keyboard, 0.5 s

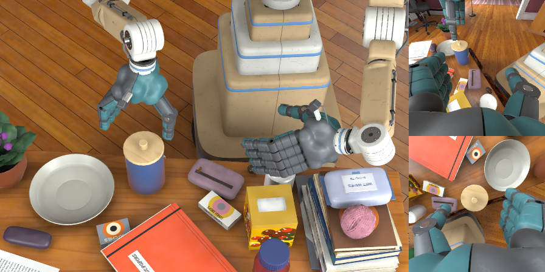R -138 1309 1035, -9 99 -11, -93 -4 38, 127, tips 0 -78 180, 43 75 184, 14 75 184, -14 75 184, -43 75 184. L 189 1287 984, -79 44 44, 49 1 87, 140, tips 0 84 181, 43 -82 184, 14 -82 184, -14 -82 184, -43 -82 184. Camera 1581, 1 80 60, 100 -2 0

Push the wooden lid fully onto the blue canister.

esc
